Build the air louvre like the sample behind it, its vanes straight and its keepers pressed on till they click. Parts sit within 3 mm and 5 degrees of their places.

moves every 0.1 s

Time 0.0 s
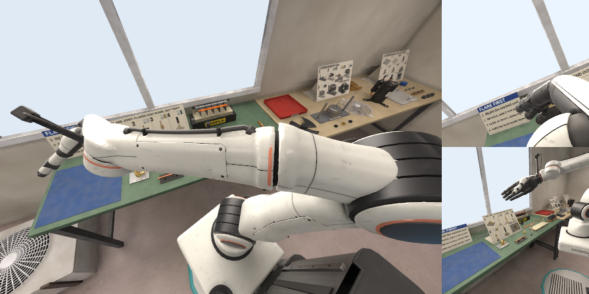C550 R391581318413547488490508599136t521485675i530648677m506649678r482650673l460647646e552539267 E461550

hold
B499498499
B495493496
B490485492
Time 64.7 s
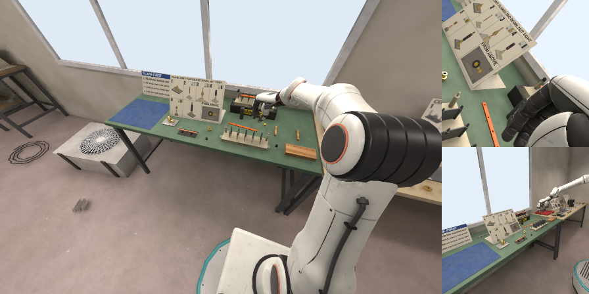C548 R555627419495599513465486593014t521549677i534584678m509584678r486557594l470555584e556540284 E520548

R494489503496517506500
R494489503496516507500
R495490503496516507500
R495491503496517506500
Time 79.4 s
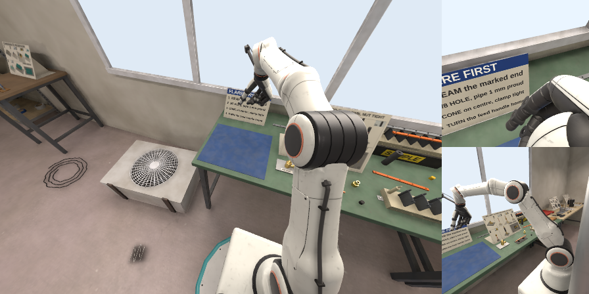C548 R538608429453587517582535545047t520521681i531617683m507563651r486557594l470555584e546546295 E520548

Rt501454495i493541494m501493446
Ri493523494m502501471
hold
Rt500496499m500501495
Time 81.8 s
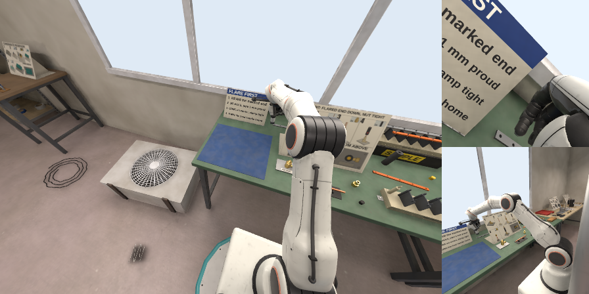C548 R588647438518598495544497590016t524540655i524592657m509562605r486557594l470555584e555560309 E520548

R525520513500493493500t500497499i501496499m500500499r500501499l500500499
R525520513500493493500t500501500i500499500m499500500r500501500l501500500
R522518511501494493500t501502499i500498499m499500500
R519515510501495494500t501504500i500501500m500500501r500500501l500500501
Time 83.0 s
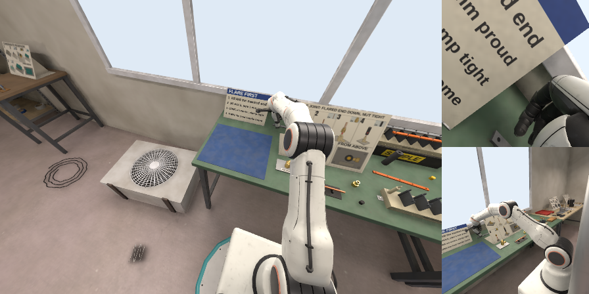C548 R601662446531595497532493594012t524542655i525591657m509562606r486557594l470556585e559571317 E520548

R497516499
R500510498
hold
hold
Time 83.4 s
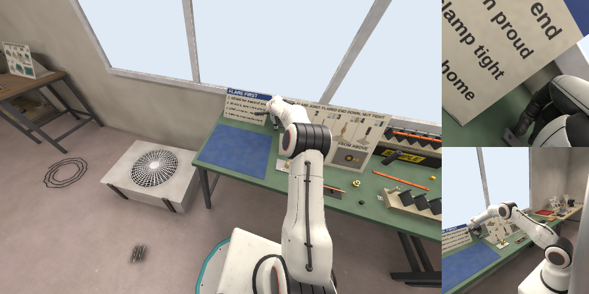C548 R600666446531595497532493594012t525542655i525591657m509562606r486557594l470556585e559572318 E520548

hold
R500500499
R500501499
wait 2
Rt500503500i500495500
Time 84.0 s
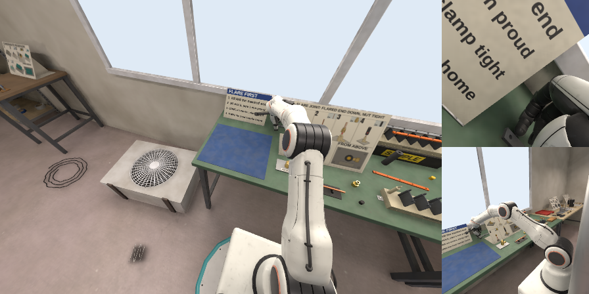C548 R600667446531595497532493594012t524543654i525591657m509562606r486557594l470556585e559572318 E520548

hold
Rt500503500i500495500
Rt500503501i500495500
Ri501495500
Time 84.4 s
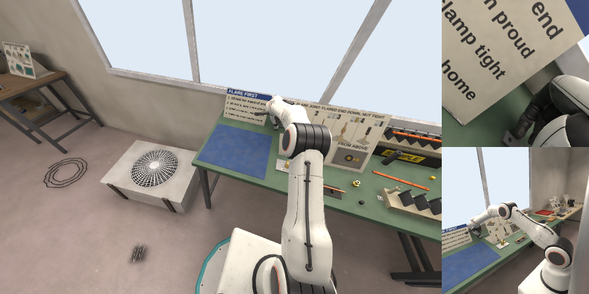C548 R600667446531595497532493594005t524547654i525584657m509561605r486557594l470556585e559572318 E520548

Rt501503501i501495500
R501500499t501503500i501494500
Rt500504500i500498500
Rt500503498i500497497m500500499r500500499l501500499
R501501499i501496497m500500496r500500496l501500497
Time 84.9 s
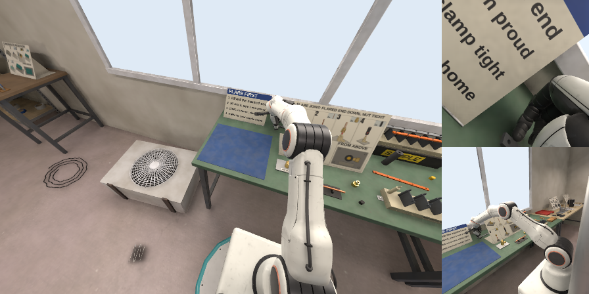C548 R600667446531595497532493594002t524548655i526582657m509562605r486557593l470556584e559572318 E520548

Rt501505498i501493497m500499495l501500496
Rt501506498m500500495r500500496l500500496
R500498499t501507498i501493497m500500496r500500496l500500496
R501494499t501508497i501492496m500500496r500500496l500501497
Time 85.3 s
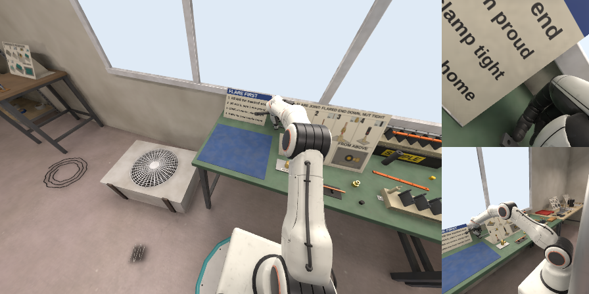C548 R600666446531595497532493594002t524548655i526581657m509561599r486557588l470556580e559573318 E520548

R501489499m500500496r500501496l501501497
R500487499t501507497i501493497m500500496r500501496l501501497
R500490499t501506497i501494497m500500496r500501496l501501497
R500495499m500501496r499501497l500501497
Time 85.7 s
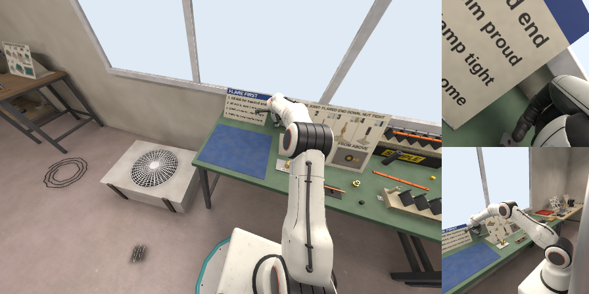C548 R600662446531595497532493594002t524548655i526581657m509561593r486558583l470558575e559571317 E520548

Rm500501497r499501497
Rm500502498r499502498l500501498
hold
R498497495500498499500
R495493488499495497500m500501499r500502499l500501499
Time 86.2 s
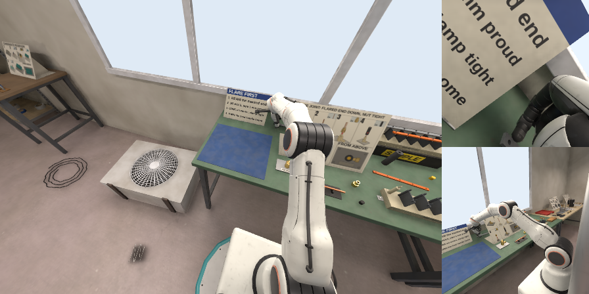C548 R600662445532595497531493595003t524548655i526581657m509564590r486560580l469559573e559570316 E520548

R492489484499493496500
R491489483499493496500
R490491483499493496500
R489492483499493496500t501504499i501496499
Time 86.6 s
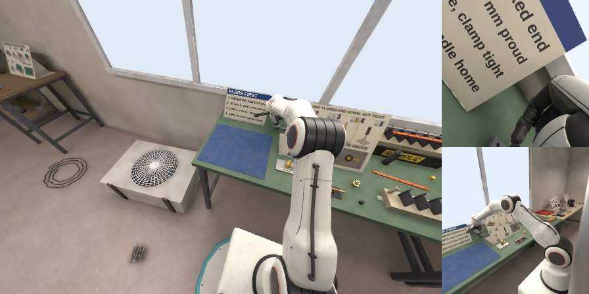C548 R597658439538592500520492598000t525553652i527576654m509564589r486561580l469560572e557561310 E520548

R488493483499493496500t500504499i500496499
R487495483499493496500t499501502i499499502m500497516r500496514l501496513
R486497484499493495500t499502502i500500502
R484498486499494495500t500503502
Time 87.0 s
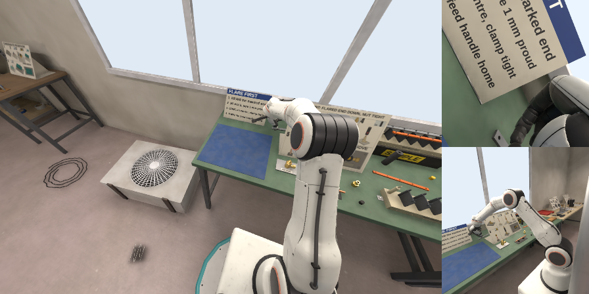C548 R591656432545589504509492599000t524555654i526575656m509561602r486557591l469556583e554554303 E520548

R482499490499496497500t500504501
R481499493499497499500t500501499i500498499l501500500
R478500497t501505497i501493497m500501497r500500497l501500497
R473499501500501500500t501509495i502489495m500500495r500500496l501501496
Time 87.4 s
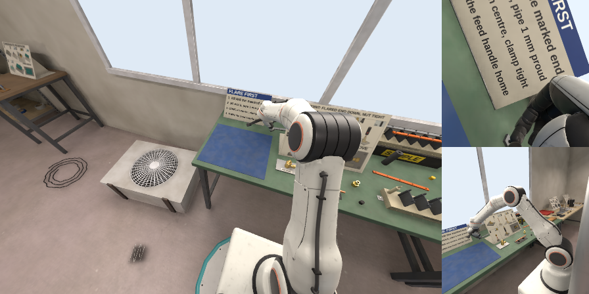C548 R584656430547588505503492600000t524557655i527575657m509561605r486557593l470556584e551552301 E520548

R471499505t501510495i502490494m500500495r500500496
R470499508500502500500m500500495r500500496l501501496
R470500509500503500500m500500496r500500496
R469499509500504500500m500500496r500501496l500501497
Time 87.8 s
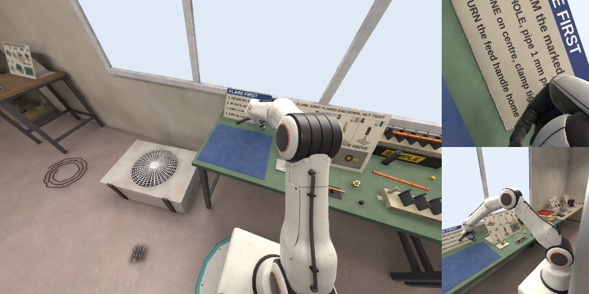C548 R570656433547588504507492599000t524557654i527573656m509562597r486557587l470557579e545554304 E520548

R468499509500503500500m500500496r500501496l500501497
R466498509500502500500m500500496r500501496l500501497
R463499507m500500496r500501496l500501497
R460499505m500501497l500501497
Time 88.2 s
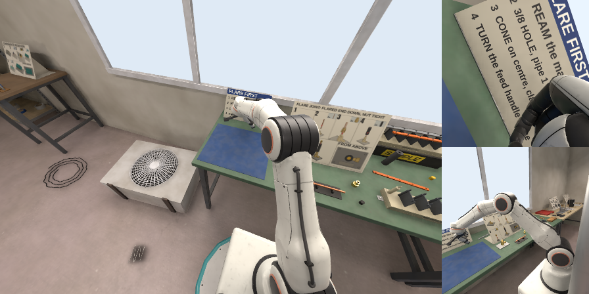C548 R555656437548588502510492599000t524557654i527573656m510562592r486558582l469558575e539559308 E520548

R460499501500498500500m500502498r499502498
R460499497500497500500m500502498r499502498
R461499493500496500500
R460499490500494500500r500501499
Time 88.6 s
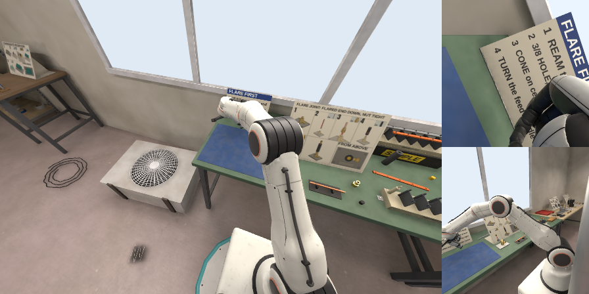C548 R537656437548588503507493600000t524557654i527573656m510564589r486560580l469559573e532560308 E520548

R461498487500494501500r500501499
R462498485500494501500
R463499483500493500500
R463499482500492500500
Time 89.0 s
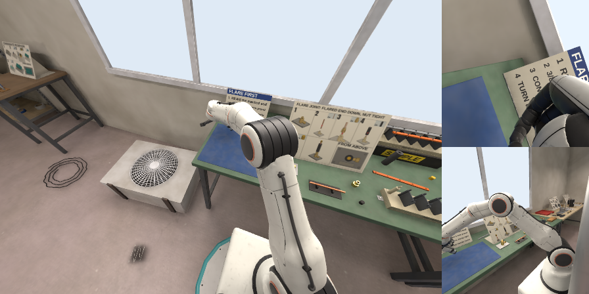C548 R520656432547588508497492600000t524557654i527573656m510564589r486561579l469559572e527557304 E520548

R465501481500493501500
R467503481500494501500
R473508483499495501500
R482514488499496500500
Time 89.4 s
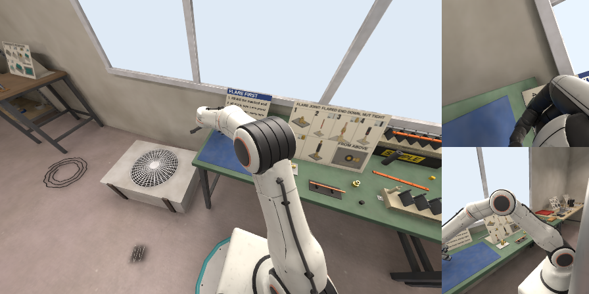C548 R506658425546588513487492599000t524557654i527573656m510564589r486561579l469559572e523555299 E520548

R492518494
R497518497
R500512499500500501500
hold
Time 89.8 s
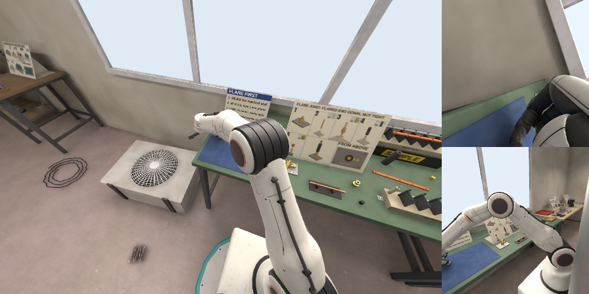C548 R503665423546588513485493599000t524557654i527573656m510564589r486561579l469559572e521557301 E520548

hold
Ri502491495
hold
R503492499t502508496i501493496m500500501r500500501l500500501
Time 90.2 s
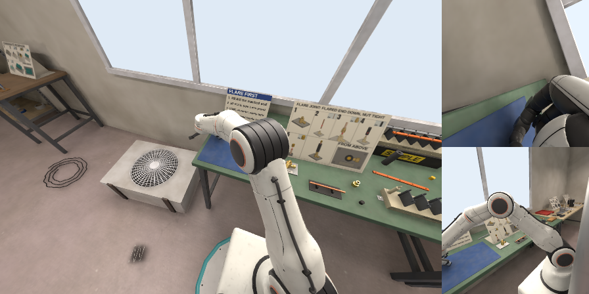C548 R503665423546588513485493599000t524557654i528573656m510564589r486561579l469559572e521557301 E520548

R507481499t501499499i499503499m499498507r500497504l501498503
R520477498500502501500t500489501i497514500m499501510r500498507l501499506
R537484497500504501500t500485503i498517501m499499513r500498512l501498506
R549491497500505501500t500488501i498513501m500499509r500499509l500499504
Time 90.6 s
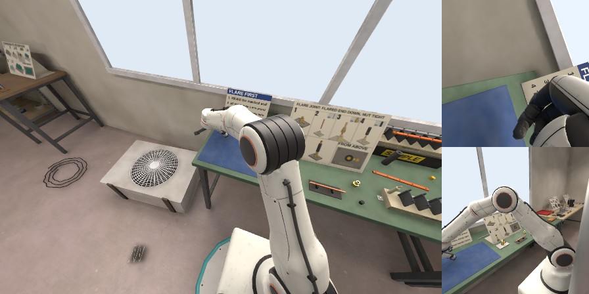C548 R514658423545588512489492599009t525545656i525588656m509563602r486557590l469557579e526552298 E520548

R552493498500505501500m500498506r500499506l500499502
R553492498500506501500l500500502
R553493497500506501500m500500501l500500502
R553493497500505501500l500500502
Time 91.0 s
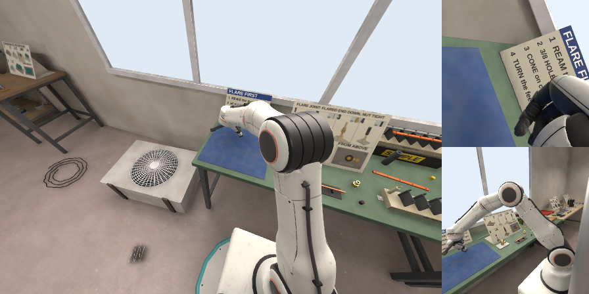C548 R537655422544589508497492600013t525542655i525591657m509561606r486557594l469556582e534548295 E520548

R553493498500505501500l501500502
R552494500500506501500l501500502
R551495502500506501500
R549496504500505500500l500499501
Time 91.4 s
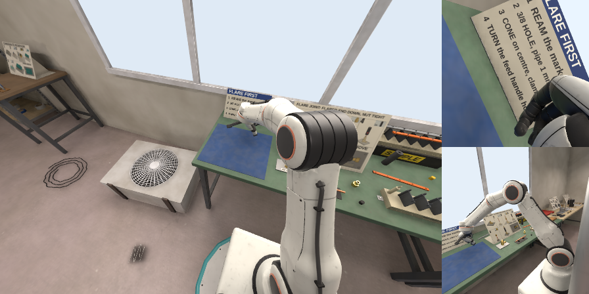C548 R559653422543590505505492600013t525542655i525591657m509562606r486557594l470556584e542546294 E520548

R548497506500505500500
R545500508500504500500
R543501511501504500500
R539501513501504500500
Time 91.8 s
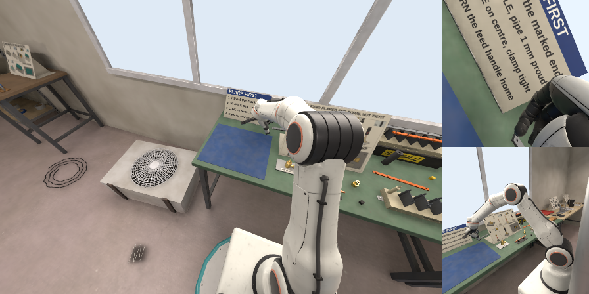C548 R576654425542591502511493599013t525542655i525591657m509562606r486557594l469555584e549549298 E520548

R536502514501504500500
R533503516501503500500
R530504517501502500500
R526504517501502500500
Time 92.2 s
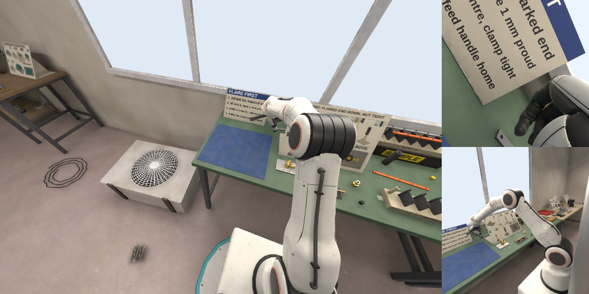C548 R592656433541591500516493598013t525542655i525591657m509562606r486557594l469555584e554555304 E520548

R522504516501502500500
R514503511
R507501505
R501498501501500500500
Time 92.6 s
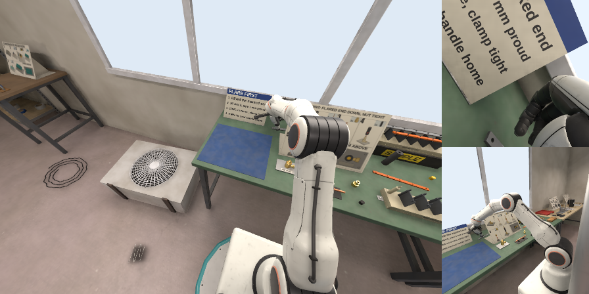C548 R597658437541591499518493598013t525542655i525591657m509562606r486557594l469555584e557560309 E520548

R499498499
hold
R500503499
R499511499500499500500
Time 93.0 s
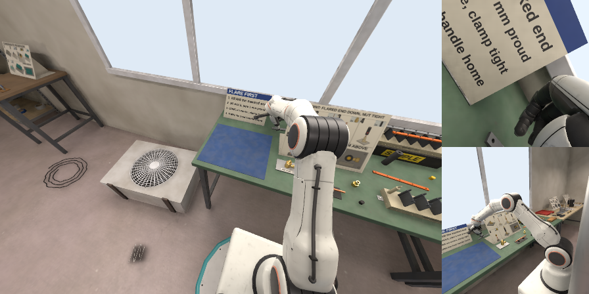C548 R597659437541591500518493598013t525542655i525591657m509562606r486557594l469555584e557560309 E520548

R499516498
R500515498500499500500
R500510499
R500509499
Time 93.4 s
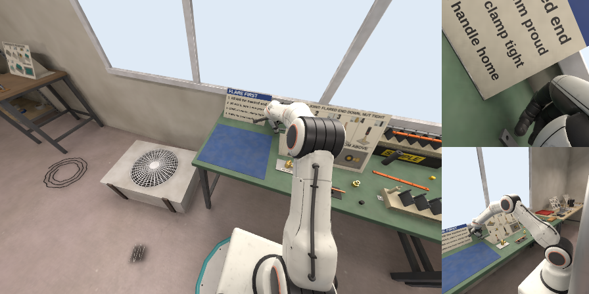C548 R597665437541591500517493598013t525542655i525591657m509562606r486557594l469555584e557562311 E520548

R500507499
hold
hold
Rt500502500i500497500
Rt500504500i500495500
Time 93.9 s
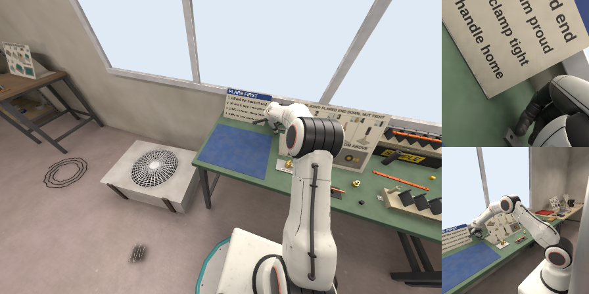C548 R596666437541591500516493598012t524543654i525591657m509562606r486557594l469555584e557562311 E520548

Ri500495500
Rt500503501i500495500
Ri500495500
Rt501502501i501495500
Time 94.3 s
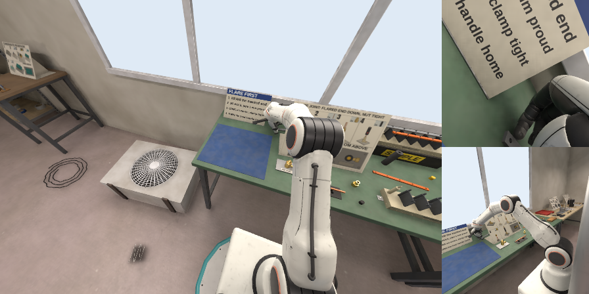C548 R596666437541591500516493598004t524547655i525584657m509561606r486557594l469555584e557562311 E520548

Rt501503500i501494500
Rt501504500i501494500
Rt500499500i500499500
Rt500503498i500497497m500500499r500500499l501500499
Rt501504497i501495496m500500496r500500496l501501497
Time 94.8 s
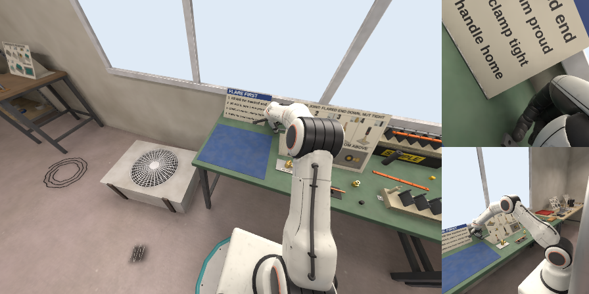C548 R596666437541591500516493598002t524548655i526581657m509562605r486557594l470555584e557562311 E520548

Ri501495498m500499495l501501496
Rt501505499m500500495r500500496l500500496
Ri501494498m500500495r500500496l500500497
Rt501507498i501494497m500500496r500501496l500501497
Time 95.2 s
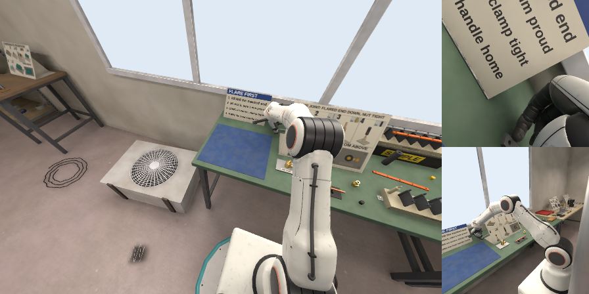C548 R596666437541591500516493598002t524548655i526581657m509562599r486557588l470556579e557562311 E520548

Rt501507497i501493496m500500496r500501497l500501497
Rt501508497m500501497r500501497l500501497
R500496499
R500493498t501509497i501491496m500501497r499501497l500501498
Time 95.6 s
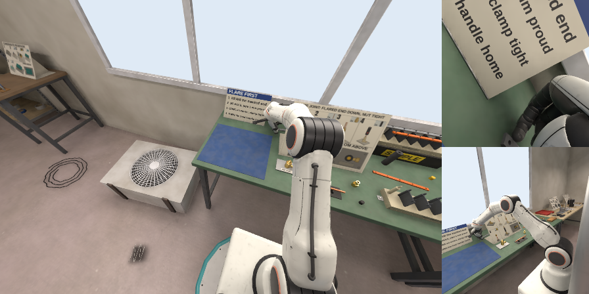C548 R596666437541591500517493598002t524548655i526581657m509562594r486558584l469558575e557562311 E520548

R497491496501498501500i501492496m500501497l500501498
R494492493501497502500t501505498i501495498m500501496r500501497l500501498
R493493491501497503500t500501500i500499500r500502498
R492495491500496503500t500501500i500498500r500502498
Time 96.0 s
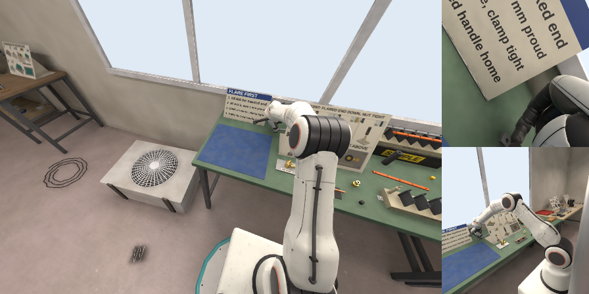C548 R594663435539592502513492599000t525554653i527575655m509564590r486559581l469559573e557559308 E520548

R491496491500496503500t499499502i499501502m500498516r500498513l501497512
R490496491500497503500t500503502i500500502
R490496492500497502500t500504501
R490497492500497502500t500505500
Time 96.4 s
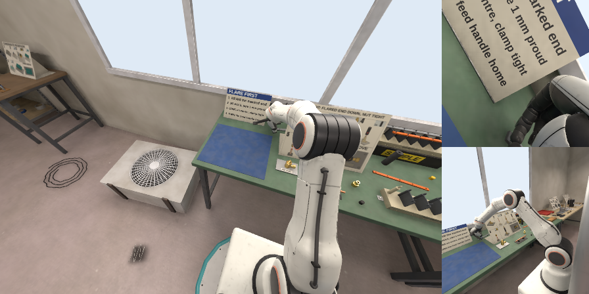C548 R590662432536593504508492599000t525556655i527575657m509561605r486557593l469556585e556555304 E520548

R488496493500497502500t500503498i500496498m500501499r500500499l501500499
R487495493500497502500t501506497i501493497m500500496r500500496l501500496
R484497494500497502500t501508495i502490495m500499495r500500496
R483497496m500500495r500500496l501501496
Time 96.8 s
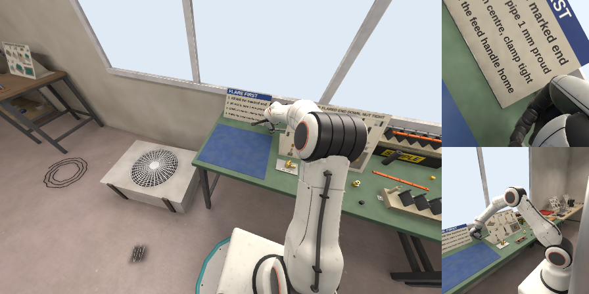C548 R584660430533594507503492600000t525558654i527574656m509561602r486557590l470556582e555552301 E520548

R482498498t501508496m500500495r500500496l501501496
R482498500500500501500m500500496r500500496
R482497502500501501500m500500496r500501496l500501497
R482497503500502501500m500500496r500501496l500501497
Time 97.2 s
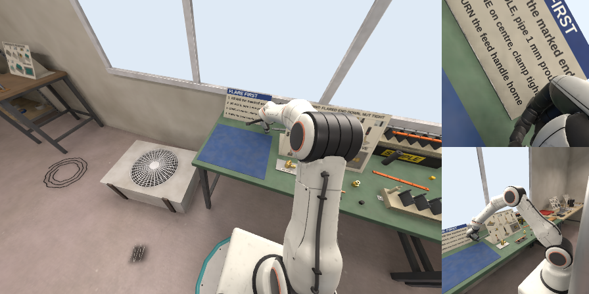C548 R576660430532594507504492600000t525558654i527574656m509561596r486557585l470557577e552552301 E520548

R482498504m500500496r500501496l500501497
R484498504500501501500m500501496r499501497l500501497
R490498502500501501500r499501498l500501497
R497499500m500502498r499502498l500501498
